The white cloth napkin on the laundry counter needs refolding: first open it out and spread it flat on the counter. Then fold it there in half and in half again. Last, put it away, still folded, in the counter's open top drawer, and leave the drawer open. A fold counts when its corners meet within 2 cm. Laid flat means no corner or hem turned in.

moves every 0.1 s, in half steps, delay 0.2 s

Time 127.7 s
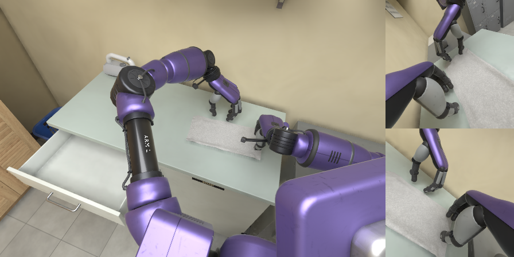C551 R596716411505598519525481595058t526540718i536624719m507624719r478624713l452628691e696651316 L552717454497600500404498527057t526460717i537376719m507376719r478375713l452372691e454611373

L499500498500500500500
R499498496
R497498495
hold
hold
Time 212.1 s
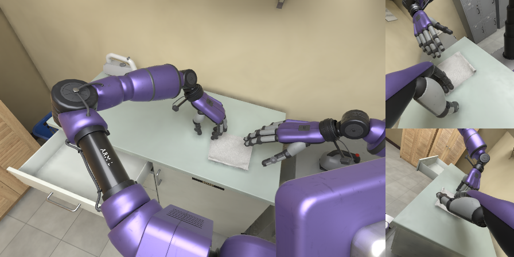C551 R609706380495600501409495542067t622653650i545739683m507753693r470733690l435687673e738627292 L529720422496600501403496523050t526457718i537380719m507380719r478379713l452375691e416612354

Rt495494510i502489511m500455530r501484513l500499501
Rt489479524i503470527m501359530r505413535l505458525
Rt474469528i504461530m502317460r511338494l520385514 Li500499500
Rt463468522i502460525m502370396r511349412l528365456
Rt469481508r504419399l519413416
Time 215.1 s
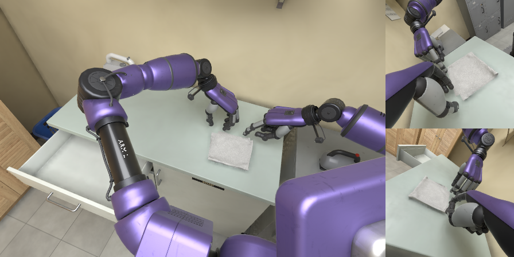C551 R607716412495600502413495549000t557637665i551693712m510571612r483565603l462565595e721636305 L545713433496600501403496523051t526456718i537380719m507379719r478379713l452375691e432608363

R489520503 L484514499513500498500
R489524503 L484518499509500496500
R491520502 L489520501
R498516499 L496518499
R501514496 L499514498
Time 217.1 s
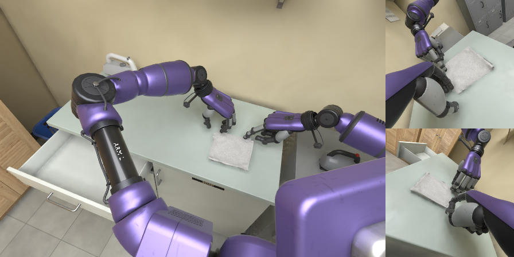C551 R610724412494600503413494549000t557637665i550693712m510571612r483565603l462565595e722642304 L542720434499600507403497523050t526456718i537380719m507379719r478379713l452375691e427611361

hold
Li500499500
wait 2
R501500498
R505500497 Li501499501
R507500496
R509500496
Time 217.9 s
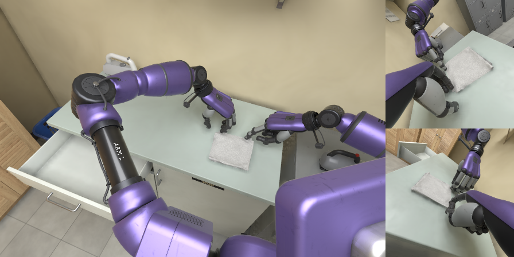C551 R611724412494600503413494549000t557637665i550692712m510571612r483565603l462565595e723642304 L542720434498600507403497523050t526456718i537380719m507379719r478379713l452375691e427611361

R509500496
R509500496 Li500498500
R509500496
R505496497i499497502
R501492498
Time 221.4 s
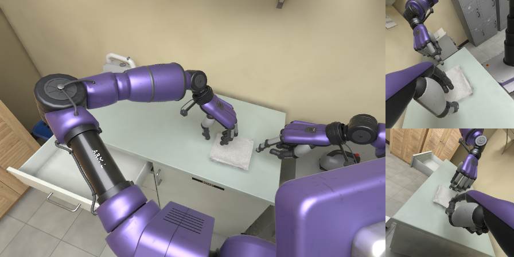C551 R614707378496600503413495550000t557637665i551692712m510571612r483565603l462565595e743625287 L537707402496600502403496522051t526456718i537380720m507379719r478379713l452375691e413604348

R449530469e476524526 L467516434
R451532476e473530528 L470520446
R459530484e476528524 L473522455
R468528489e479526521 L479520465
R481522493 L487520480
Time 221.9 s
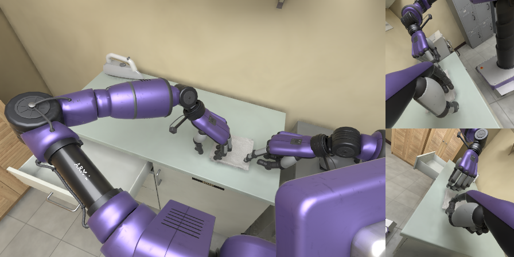C551 R600715369496600502413495550000t557637665i551692712m510571612r483565603l462565595e737625292 L529712384496600501403496523051t526456718i537380720m507379719r478379713l452375691e398610337

R495520496 L495524490
R501518498 L499522498
R501516498 L498518499498500501500
R499512496 L499512498
R499508498 L497510497
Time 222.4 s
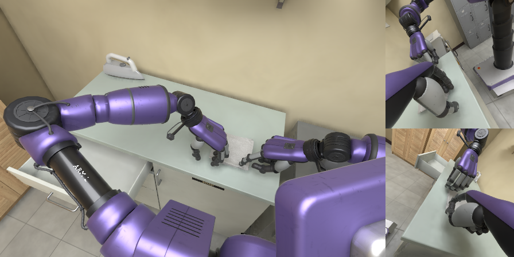C551 R597721369496600502413495549000t557637665i551692712m510571612r483565603l462565595e734627295 L527718381495600499403496523051t526456718i537380720m507379719r478379713l452375691e396613335

R499506498 L499504498
R501506498 L499500498
R503502497
R505500495
R505500495
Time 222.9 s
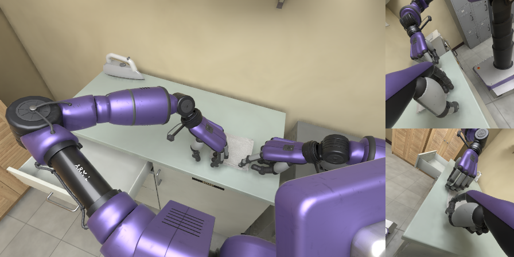C551 R597724369495600502413495549000t557637665i551692712m510571612r483565603l462565595e734629295 L527720380495600499403496523050t526456718i537380720m507380719r478379713l452375691e397613336

R505500495
R505498495
R505498495
Ri499499500
R501500498 Lm500499501
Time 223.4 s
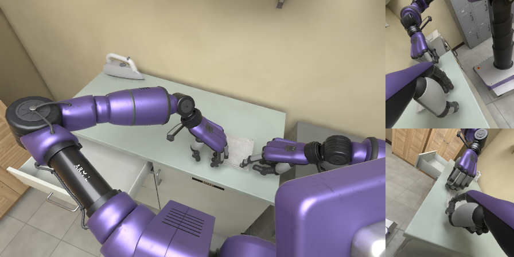C551 R599724368495600503413494549000t557637665i551693712m510571612r483565603l462565595e736630294 L527720380496600499403496523050t526456718i537380720m507380719r478379713l452375691e397614336

hold
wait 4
R499502498
Ri500500501
hold
R501500498
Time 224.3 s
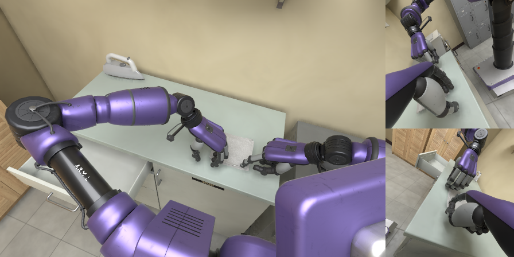C551 R599724368495600503413494549000t557637665i550692712m510571612r483565603l462565595e736630293 L527720380496600499403496523050t526456718i537380720m507380719r478379713l452375691e397614336

Lm500498501
R499498498i500499500
R499494498
R501484498i500499500 L497496497
R503472497 L497488495
R513456491e509490492 L498478493
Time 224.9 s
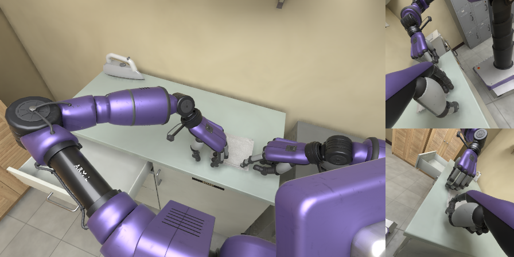C551 R599724368495600503413494549000t557637665i550692713m510571612r483565603l462565595e737630293 L527720381496600499403496523050t526456718i537380720m507380719r478379713l452375691e397614336

R532442484e523486479 L499466496m500501500
R554432478e540486462 L506458508m500501499e530480527
R573432469e552490448 L518454526
R583436464e556496441 L530460548
R588438463e555500439 L544466573
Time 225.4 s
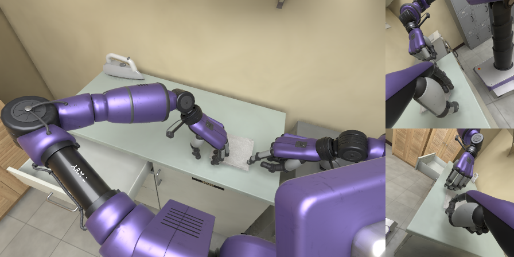C551 R606711366495600504413494549000t557637665i550692713m510571612r483565603l462565595e743624287 L527713381496600499403496523051t526456718i537380720m507379720r478379713l452375691e396612335

R588446463e551504440 L551478583
R585458464e546508442 L554490588
R563474474 L550498585
R531486488 L546498578
L540500565
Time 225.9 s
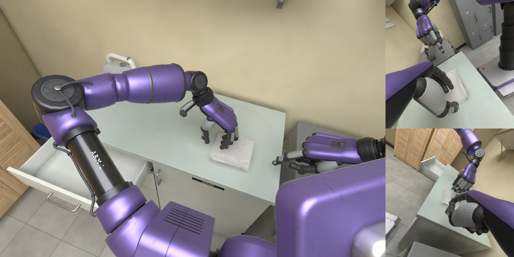C551 R629696355494600505413492549000t557637665i550692713m510571612r483565603l462565595e760621265 L539706400494600497403495524051t526456718i537380720m507380719r478379713l452375691e414603349

L531502551
L520500531
L507498510
hold
hold
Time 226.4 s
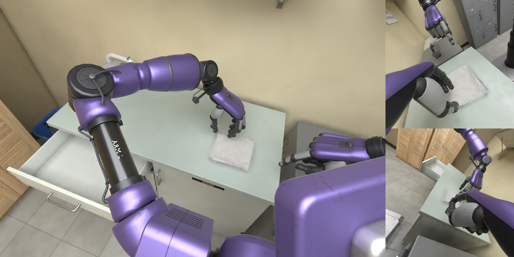C551 R633695354495600503413494549000t557637665i550692713m510571612r483565603l462565595e761621263 L549706416494600496403495524051t526456718i537380720m507380719r478379713l452375691e429602359

hold
hold
hold
L496500499
L496502501
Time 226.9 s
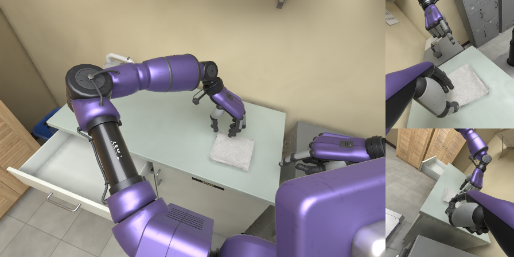C551 R633695354495600502413495549000t557637665i550692713m510571612r483565603l462565595e761621263 L549706416495600498403496523051t526456718i537380720m507380719r478379713l452375691e428602358

hold
hold
hold
R479510507 L495498474498500493500
R458522515 L491498452498500485500
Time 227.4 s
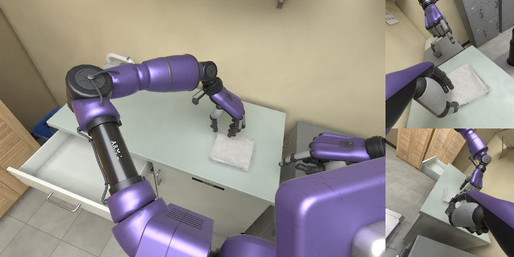C551 R633695354495600502413495549000t557637665i550692713m510571612r483565603l462565595e761621263 L549706417495600498403496523051t526456718i537380720m507380719r478379713l452375691e428602359

R440532520e460514561 L485502435498500479500
R431534522e452516567 L484500427497500474500
R430540526e449522569 L484500416495500474500
R426544527e450526565 L485502415493500475500
R428544525e449526560 L485508423491500479500
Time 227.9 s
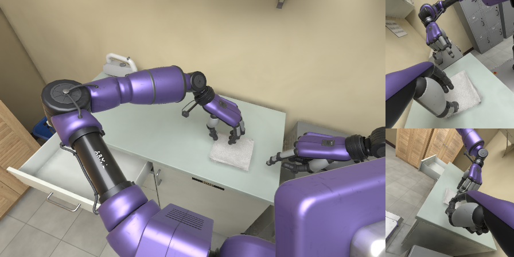C551 R620702360496600501413496549000t557637665i550692713m510571612r483565603l462565595e754621274 L548706402512599498403512523051t526456718i537380720m507380719r478379713l452375691e413610351

R434544519 L485516435492502485500
R443536517 L492518450494502492500
R453536512 L494520457
R462530510 L495516465
R467526507 L496514472e516494517
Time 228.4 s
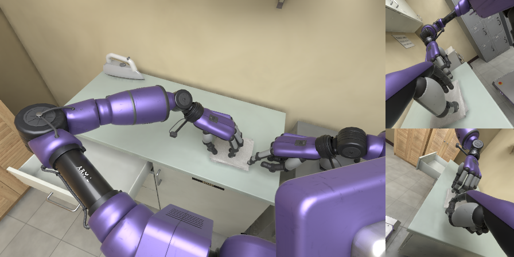C551 R603714367497600500413497549000t557637665i550692713m510571612r483565603l462565595e740624289 L546710385526597495406526522051t526456718i537380720m507380719r478379713l452375691e396622338

R479522500e488528513 L497518482e523488523
R495524496e498526506 L498522493e527486529
R499518498e504528501 L499518498e527494531
R499516496e501530502 L499514498e523498527
R499512498e499524504 L497514497
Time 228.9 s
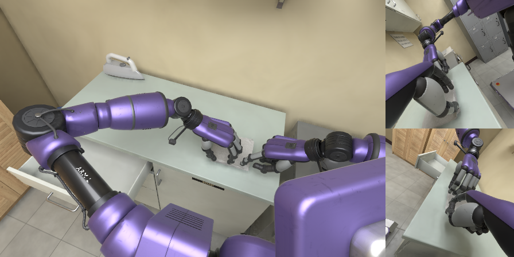C551 R598721368496600502413496549000t557637665i550692713m510571612r483565603l462565595e735627294 L545715381526596494406526523051t526456718i537380720m507380719r478379713l452375691e395622337

R499510498 L499512498e520500524
R499506498
R500510494
R501500498
R504502495 Lt500503501
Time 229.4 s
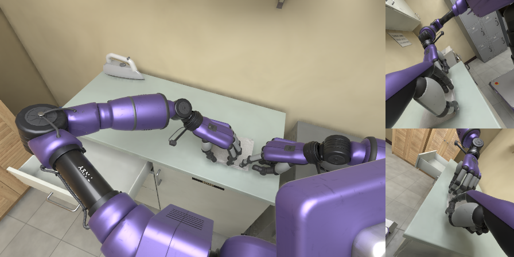C551 R598724368495600503413494549000t557637665i550693712m510571612r483565603l462565595e735630294 L545718381525597494406525523048t526454717i537380720m507380719r478379713l452375691e396623338

R507500496 Lt500504501
R507500496
R507500496i500499500 Lt500505501
R505500495 L497504497
R505500495 Lt500505501
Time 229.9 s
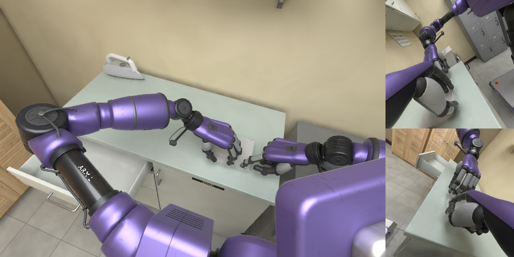C551 R599724368495600503413494549000t557637665i550693712m510571612r483565603l462565595e737630293 L545718381525597494406525523048t526454717i537380720m507380719r478379713l452375691e396622338

R505500497i500498501 Lt500506501
hold
Lt500507501
R499500498
Lt500508501
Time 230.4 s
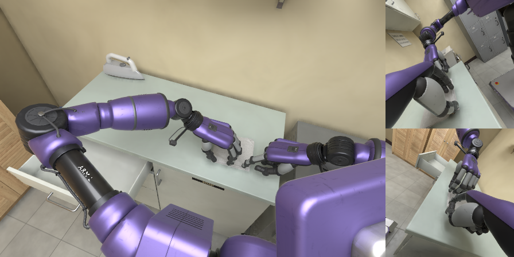C551 R601724368495600503413494549000t557637665i551693712m510571612r483565603l462565595e738631292 L545718381525597494406525523048t526454717i537380720m507380719r478379713l452375691e396622338

Ri500497501
R501500496e497506503
R505500495 Lt500508501e519502522
R507500496i499497501
R506504493i499500500 Lt500506501
Ri500499500 Lt501507501
hold
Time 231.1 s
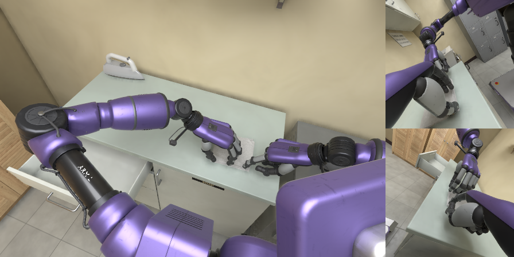C551 R602724367494600503413494549000t557637665i550692712m510571612r483565603l462565595e739631291 L545718381524597494406525523050t526456717i537380720m507380719r478379713l452375691e396622338

hold
Ri500499501
L497504495
L497498495t500506501
Ri500498501 L495492495
L493482494
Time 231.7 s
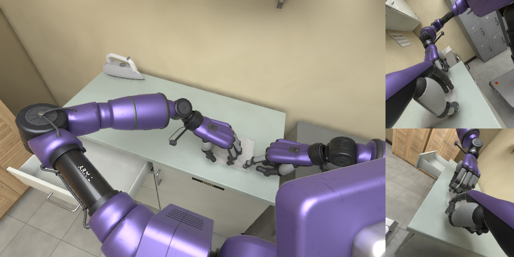C551 R602724367495600503413494549000t557637665i550693712m510571612r483565603l462565595e739631291 L545718381525597494406525523051t526457717i537380720m507380719r478379713l452375691e396622338

L493474494t500500501
L495470495t500495500
R501500498 L497474497
R501496498 L499480498t500496499
R501490498 L498484499
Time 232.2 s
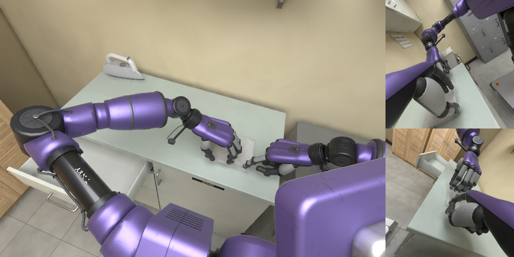C551 R602724367495600503413494549000t557637665i550692713m510571612r483565603l462565595e739631291 L544713380525597494406526523055t526461719i537380720m507380719r478379713l452375691e394622336

R501478496e495500505 L500486500
R504464495i500500499e498492501 L500488500
R519450491i500501499e512488489 L500492500e522490525
R538438484e526490474
R559428475e544490456
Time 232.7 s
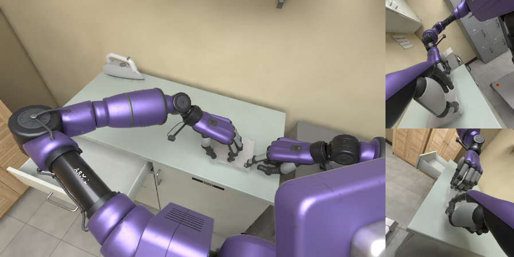C551 R603720367495600503413494549000t557637665i550691713m510571612r483565603l462565595e740628290 L544709381525597494406526523051t526457718i537380720m507380719r478379713l452375691e394622336

R577432464e553496445
R584438462e555500439
R583438464e548498441
R581448463e543506446
R571454470e531506457
